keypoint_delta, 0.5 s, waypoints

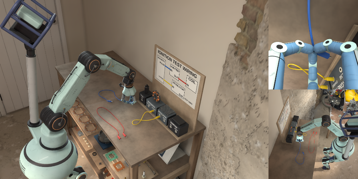R -18 1199 1489, 4 100 1, 97 -4 25, 3, tips 0 -8 132, 9 4 132, -9 4 132. Base. Camera 1258, 1 59 81, 100 -1 0

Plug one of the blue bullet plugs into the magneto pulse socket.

R550510456509499501497499506t500503498i495498497m504498498 B500500500
